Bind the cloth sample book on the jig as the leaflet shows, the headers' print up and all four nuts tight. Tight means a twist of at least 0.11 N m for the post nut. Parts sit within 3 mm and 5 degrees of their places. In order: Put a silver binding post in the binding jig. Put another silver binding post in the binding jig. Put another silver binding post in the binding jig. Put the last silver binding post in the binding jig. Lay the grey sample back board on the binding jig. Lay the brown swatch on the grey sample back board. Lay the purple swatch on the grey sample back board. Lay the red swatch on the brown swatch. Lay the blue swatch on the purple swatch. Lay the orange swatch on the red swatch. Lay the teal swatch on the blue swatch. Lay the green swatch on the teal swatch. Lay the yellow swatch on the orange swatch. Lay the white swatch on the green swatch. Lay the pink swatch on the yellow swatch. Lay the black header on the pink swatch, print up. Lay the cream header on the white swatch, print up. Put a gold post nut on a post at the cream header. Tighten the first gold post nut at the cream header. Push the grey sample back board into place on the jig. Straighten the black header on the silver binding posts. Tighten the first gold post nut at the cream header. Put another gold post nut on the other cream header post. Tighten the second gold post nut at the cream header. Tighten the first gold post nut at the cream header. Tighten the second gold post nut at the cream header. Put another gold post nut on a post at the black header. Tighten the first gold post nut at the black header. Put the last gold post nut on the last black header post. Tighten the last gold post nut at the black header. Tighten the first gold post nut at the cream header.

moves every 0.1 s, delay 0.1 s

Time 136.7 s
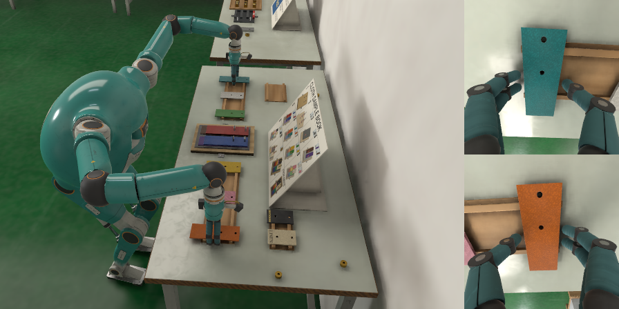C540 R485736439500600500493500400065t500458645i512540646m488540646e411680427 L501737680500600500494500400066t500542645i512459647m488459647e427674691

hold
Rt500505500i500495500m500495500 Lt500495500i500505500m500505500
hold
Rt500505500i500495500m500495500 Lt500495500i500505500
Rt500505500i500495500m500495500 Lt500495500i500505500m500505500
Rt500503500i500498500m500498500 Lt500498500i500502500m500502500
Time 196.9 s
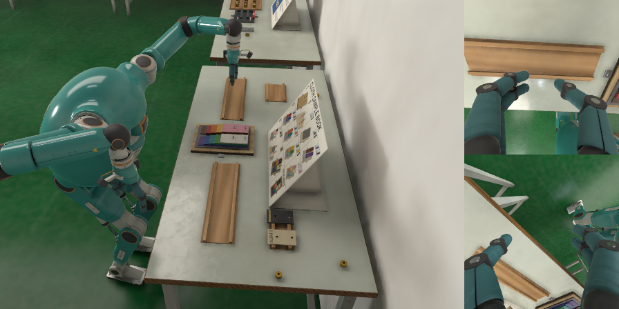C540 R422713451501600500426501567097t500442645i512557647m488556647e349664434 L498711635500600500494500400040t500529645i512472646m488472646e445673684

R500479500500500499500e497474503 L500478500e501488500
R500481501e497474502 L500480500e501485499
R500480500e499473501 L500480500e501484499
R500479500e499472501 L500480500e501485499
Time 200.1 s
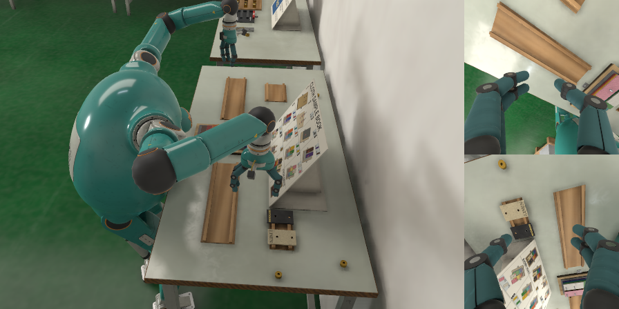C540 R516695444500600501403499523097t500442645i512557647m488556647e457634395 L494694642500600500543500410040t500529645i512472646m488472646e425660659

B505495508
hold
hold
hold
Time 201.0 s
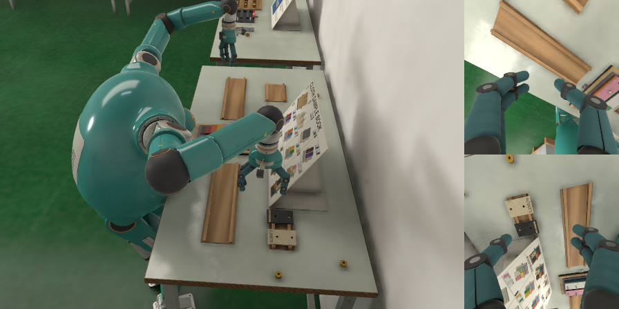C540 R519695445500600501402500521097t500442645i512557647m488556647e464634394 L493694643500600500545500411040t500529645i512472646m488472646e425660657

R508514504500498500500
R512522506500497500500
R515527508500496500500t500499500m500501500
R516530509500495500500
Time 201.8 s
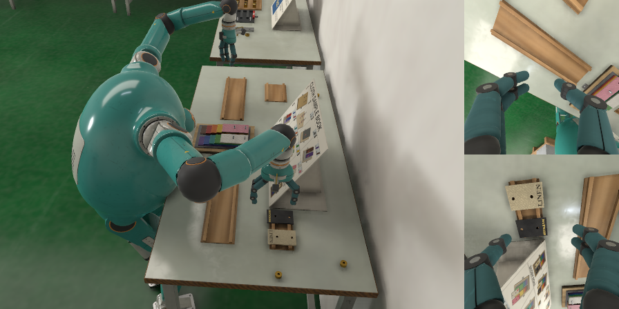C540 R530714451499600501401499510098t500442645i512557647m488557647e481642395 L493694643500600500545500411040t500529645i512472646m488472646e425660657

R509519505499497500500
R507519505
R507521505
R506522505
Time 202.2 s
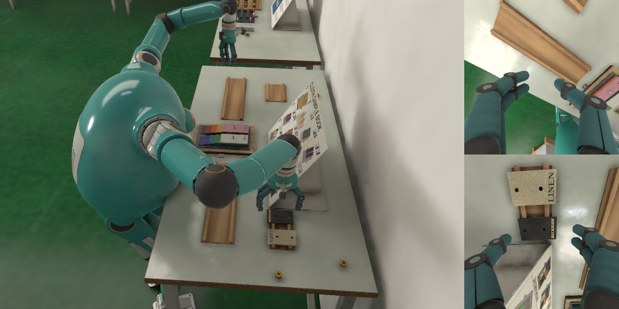C540 R535724453499600500400499506098t500442645i512557647m488557647e489648397 L493694643500600500545500411040t500529645i512472646m488472646e425660657

R505521505
R503513503
hold
hold
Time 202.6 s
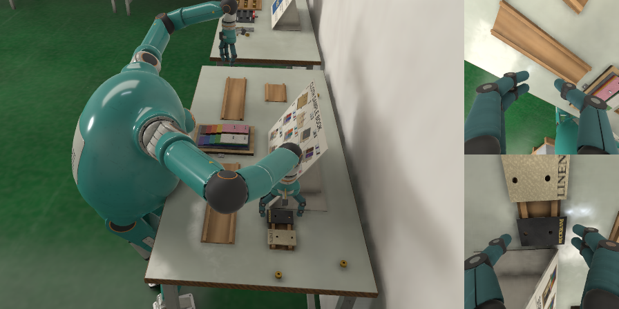C540 R537732455499600500400499507098t500442645i512557647m488557647e494653398 L493694643500600500545500411040t500529645i512472646m488472646e425660657

hold
hold
R499502500
R498504500
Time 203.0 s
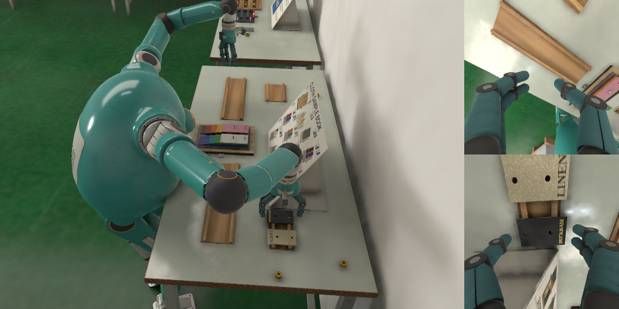C540 R537732455499600500400499507098t500442645i512557647m488557647e494653398 L493694643500600500545500411040t500529645i512472646m488472646e425660657

R498505500
R499505500
R500505500
R500504500
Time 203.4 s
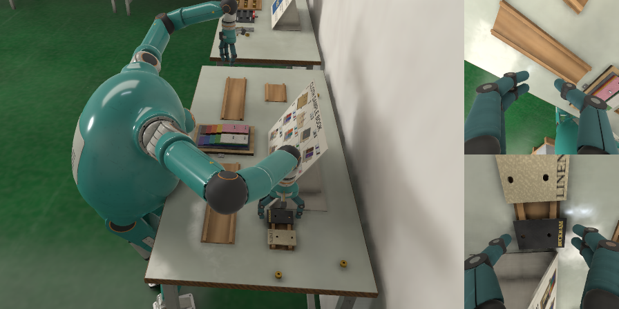C540 R536735455499600500400499507098t500442645i512557647m488557647e494653398 L493694643500600500545500411040t500529645i512472646m488472646e425660657

R500504500
R500504501
R501503500
hold
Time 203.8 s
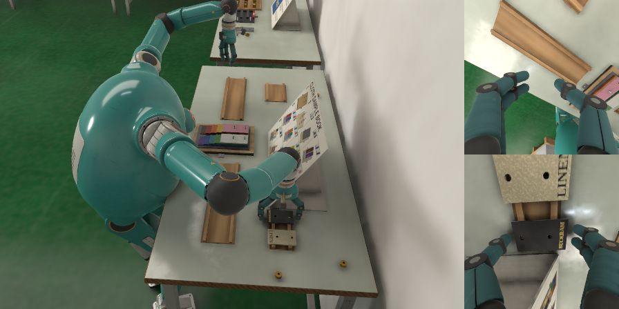C540 R536736455499600500400499507098t500442645i512557647m488557647e495654398 L493694643500600500545500411040t500529645i512472646m488472646e425660657

R500500500
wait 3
Rt500506500i500495500m500492500
Rm500490500
Ri500495500m500495500
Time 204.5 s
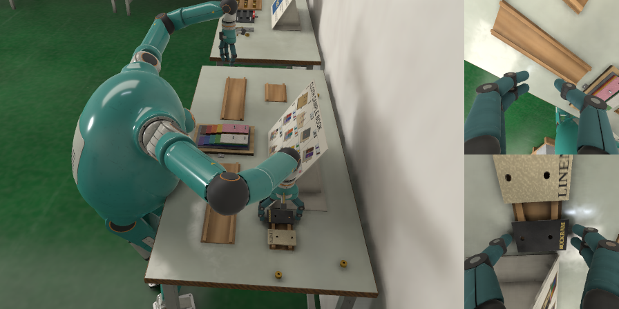C540 R536736455499600500400499507093t500444645i512555647m488554647e495654398 L493694643500600500545500411040t500529645i512472646m488472646e425660657

Ri500495500m500495500
Rt500501500i500495500
Rt500502500
Rt500504500i500497500
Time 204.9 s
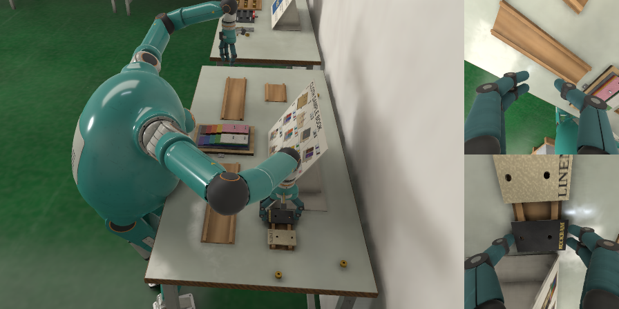C540 R536736455499600500400499507084t500447645i512548646m488548647e495654398 L493694643500600500545500411040t500529645i512472646m488472646e425660657

Rt500501500
Rt500505500i500495500m500495500
Rt500510500i500492500m500492500
Rt500512500i500491500m500491500
Rt500513500i500490500m500489500
Rt500513500
Ri500490500
Rt500512500i500491500m500491500
Rt500511500i500492500m500492500
Rt500509500i500493500m500493500
R500499500t500508500i500494500m500494500
R500497500i500495500
R500495500t500507500m500495500
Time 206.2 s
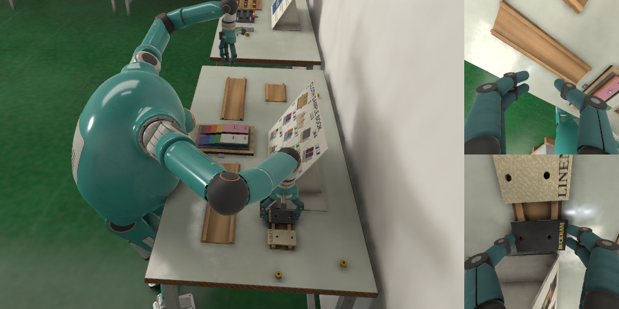C540 R536736455499600500400499507081t500449645i512546647m488546647e495654398 L493694643500600500545500411040t500529645i512472646m488472646e425660657

R499494500
R497486499
R493471497
R485462498501500500500
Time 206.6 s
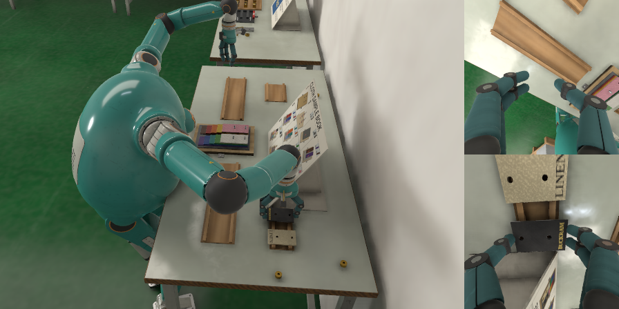C540 R536733455499600500400499507081t500448645i512546647m488546647e493652397 L493694643500600500545500411040t500529645i512472646m488472646e425660657

R477463500
R474468505
R473474512
R478481523
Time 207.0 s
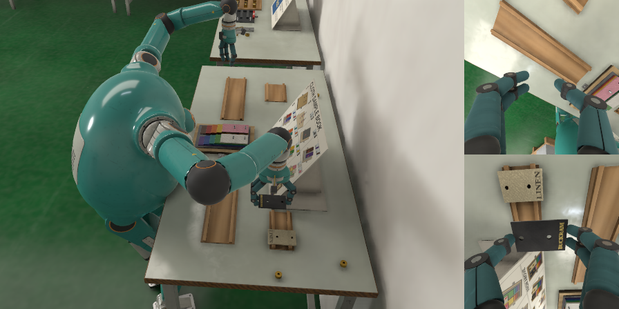C540 R527717455500600501400500507081t500448645i512546647m488546647e484643396 L493694643500600500545500411040t500529645i512472646m488472646e425660657

R487488535
R494495543
R497498544e552529524
R498499544e550525530
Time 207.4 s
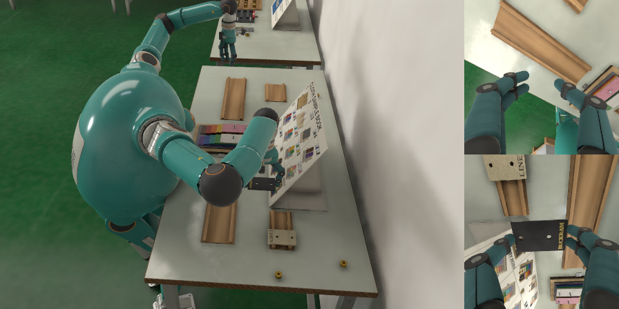C540 R520711470500600501400500507081t500448645i512546647m488546647e494649399 L493694643500600500545500411040t500529645i512472646m488472646e425660657

R498500544e547523536
R499502545e543521539
R499503544501500501500
R497503543
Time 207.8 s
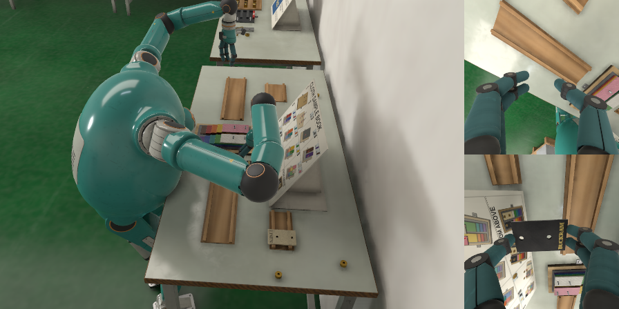C540 R519711489499600501400499507081t500448645i512546647m488546647e515660414 L493694642500600500545500411040t500529645i512472646m488472646e424660657

R496503544
R494503544
R493506543
R492507543
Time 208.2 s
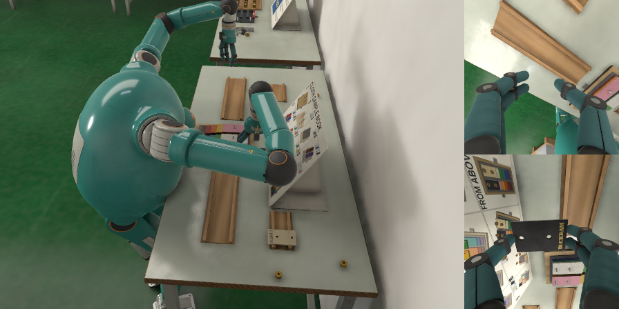C540 R518712509499600501400498507081t500448645i512546647m488546647e528666435 L493694643500600500545500411040t500529645i512472646m488472646e424660657

R492508543
R492508543e510504546
R490508543
R489507543
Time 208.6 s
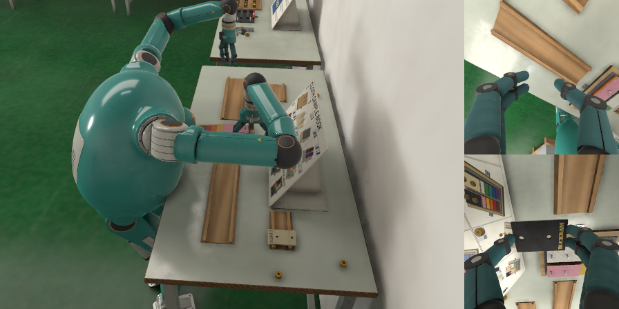C540 R514716528499600501400498507081t500448645i512546647m488546647e534669456 L493694643500600500545500411040t500529645i512472646m488472646e425660657

R489505544
R489507542
R487507542
R487508542501500500500
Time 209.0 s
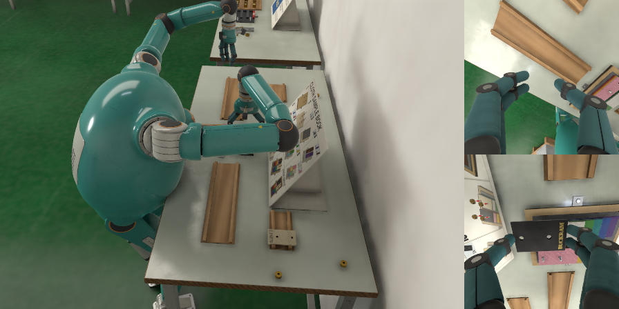C540 R509719547499600501400498507081t500448645i512546647m488546647e534671476 L493694643500600500545500411040t500529645i512472646m488472646e425661657

R486508541
R489507533
R494507519
R498507510
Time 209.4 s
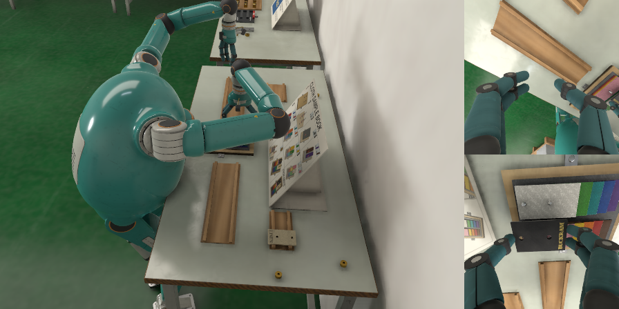C540 R504722564498600501400498507081t500448645i512546647m488546647e530673493 L493694643500600500545500411040t500529645i512472646m488472646e425661657

R499507507
R499505505
R499503503
R500501501
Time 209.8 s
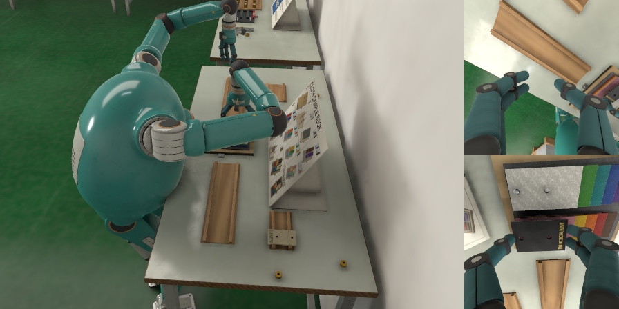C540 R503725568499600502400498507081t500448645i512546647m488546647e529674497 L493694642500600500545500411040t500529645i512472646m488472646e425661657

hold
hold
hold
R501502499
R501503499
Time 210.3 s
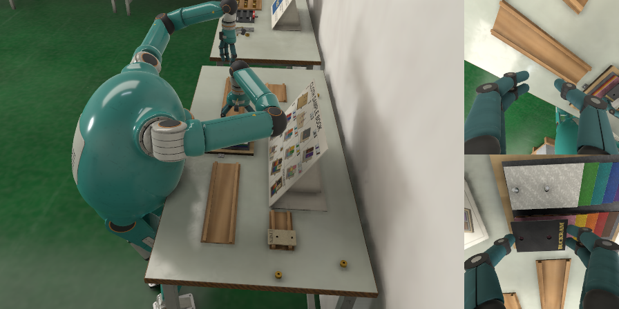C540 R503725568499600502400498507081t500448645i512546647m488546647e529675497 L493694643500600500545500411040t500529645i512472646m488472646e425661657

R501502500
R500501500
R500502500
R500502500
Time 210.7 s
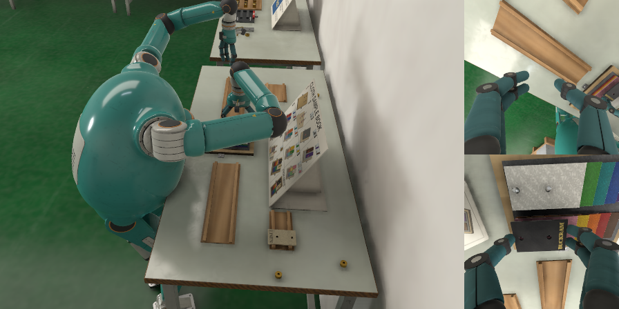C540 R503726568499600502400498507081t500448645i512546647m488546647e529675496 L493694643500600500545500411040t500529645i512472646m488472646e425661657

R500502500
R500503500
hold
hold
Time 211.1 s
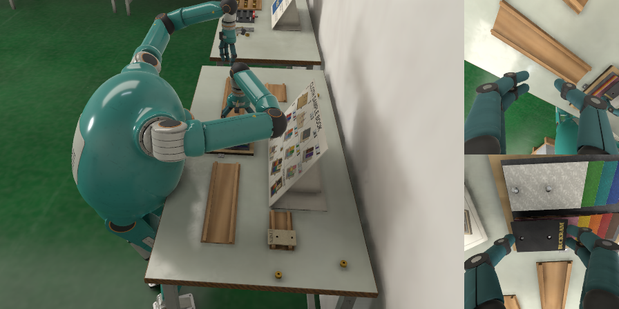C540 R504727568499600502400498507081t500448645i512546647m488546647e529676496 L493694643500600500545500411040t500529645i512472646m488472646e425661657

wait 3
R499501500
R499503500
hold
hold
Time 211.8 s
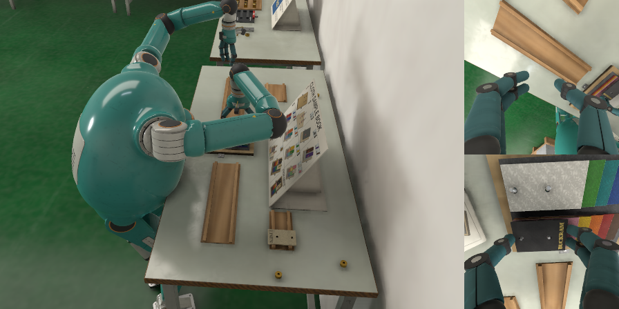C540 R503728568499600502400498507081t500448645i512546647m488546647e529676496 L493694643500600500545500411040t500529645i512472646m488472646e425661657

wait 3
Rt500504500i500498500m500497500
Rt500499500i500500501m500500501
Rt500498500i500502500m500502500
Rt500497500i500503500m500503500
Rt500496500i500504500m500504500
Ri500505500m500505500
Rt500499500
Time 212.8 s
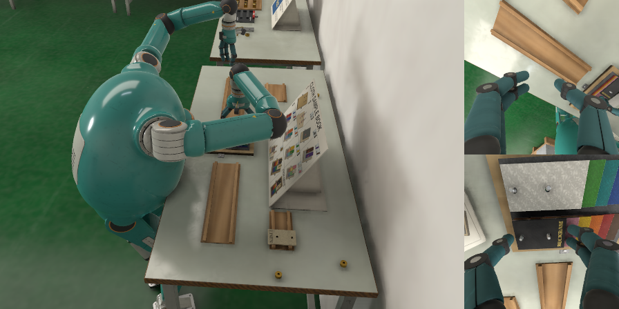C540 R503728568499600502400498507087t500445645i512549647m488549647e529676496 L493694643500600500545500411040t500529645i512472646m488472646e425661657

Rt500501500
Rm500501499
Rt500501500
hold
Rm500501500
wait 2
R500490500
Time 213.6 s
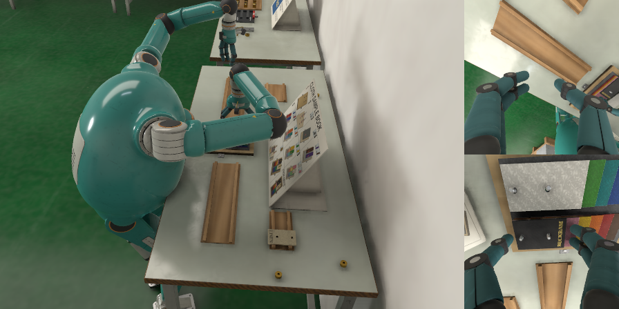C540 R503728568499600502400498507091t500445645i512553647m488554647e529676496 L493694643500600500545500411040t500529645i512472646m488472646e425661657

R501480497i500501500
R504477483e506484485
R508480468
R511486459
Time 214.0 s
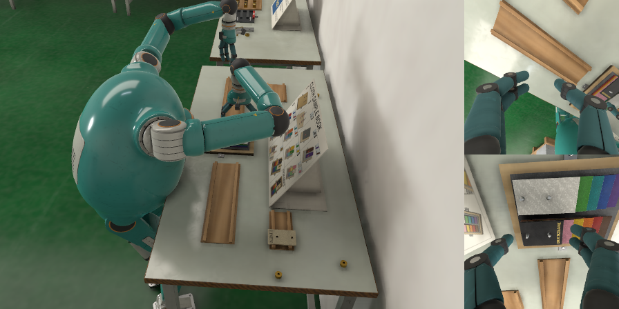C540 R504720563499600502400499507091t500445645i512553647m488554647e530672494 L493694643500600500545500411040t500529645i512472646m488472646e425660657

R512493456m500501500
R513495457
R514496457t500499500i500501500
R514497456
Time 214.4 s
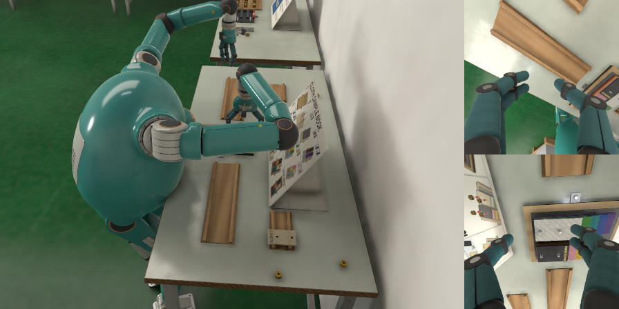C540 R510717544499600502400499507092t500445645i512554647m488554647e534670475 L493694643500600500545500411040t500529645i512472646m488472646e425660657

R513497456499500500500
R511497456
R509496455i500501500m500501500
R508494454e488490451
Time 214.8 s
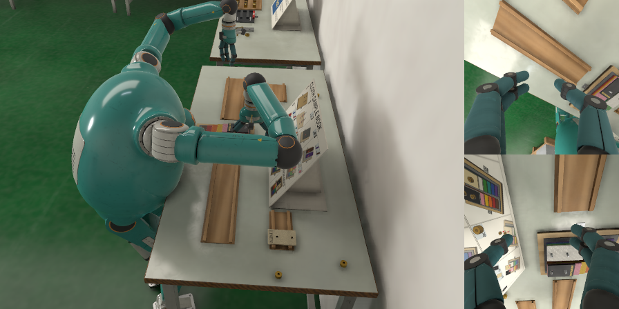C540 R515715524499600502400499507093t500444645i512554647m488554647e534670454 L493694643500600500545500411040t500529645i512472646m488472646e425660657

R508493454t500499500
R507493455
R506495455
R505496455
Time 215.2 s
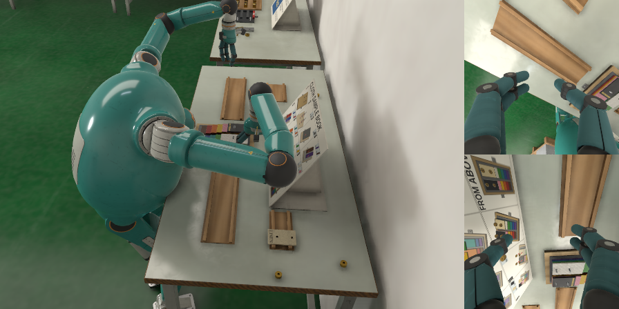C540 R518712504499600502400499507094t500444645i512555647m488555647e527666431 L493694643500600500545500411040t500529645i512472646m488472646e425660657

R504496454t500499500i500501500m500501500
R502497454499500500500
R502498454i500502500
R502498454m500501500
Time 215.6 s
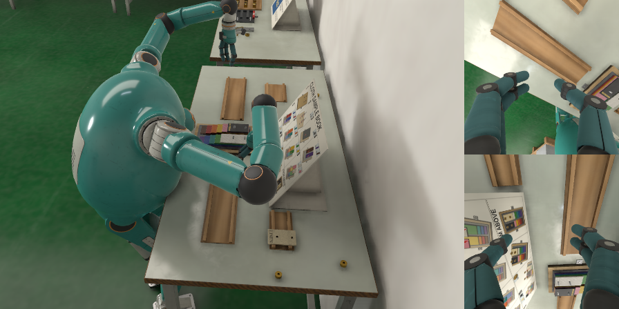C540 R520711483499600501400499507095t500443645i512555647m488555647e512659411 L493694642500600500545500411040t500529645i512472646m488472646e425660657

R504499453
R506503454
R508507456t500499500m500501500
R509510457e460477492
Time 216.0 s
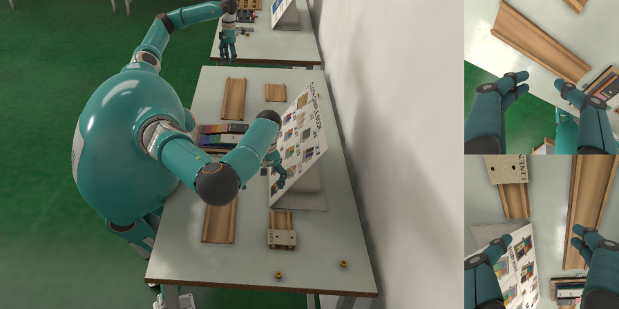C540 R522712463499600501400499507096t500443645i512556647m488556647e489646397 L493694642500600500545500411040t500529645i512472646m488472646e425660657

R511513458m500501500e469483495
R515518460e481490498
R518523463499501499500
R520529470
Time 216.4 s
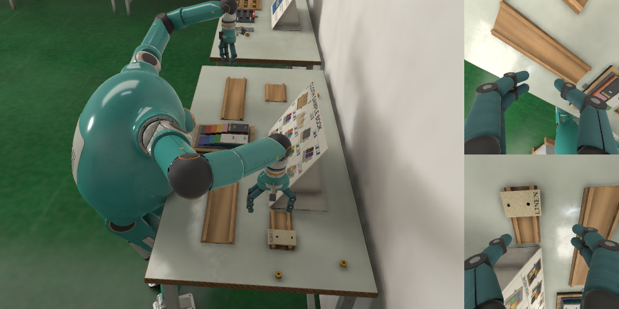C540 R527719444499600501400499507097t500442645i512556647m488557647e476638395 L493694643500600500545500411040t500529645i512472646m488472646e425660657

R521529476
R514522486
R506512494
R503508497
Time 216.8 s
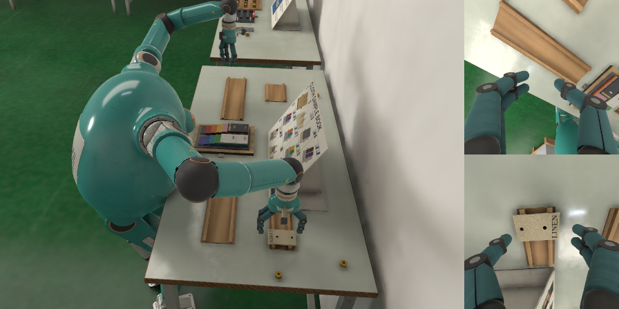C540 R534729436499600501400499508097t500442645i512556647m488557647e479641395 L493694642500600500545500411040t500529645i512472646m488472646e425660657

R503508498
R502506499
hold
hold
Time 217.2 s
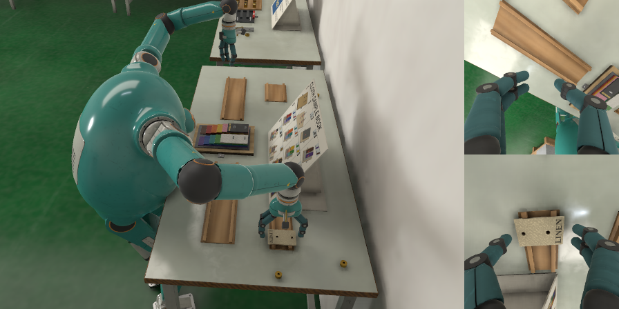C540 R535732435499600501400499508097t500442645i512556647m488557647e480642395 L493694643500600500545500411040t500529645i512472646m488472646e425660657

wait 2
R500502500500499500500
R500504500
R501506500
R501506500
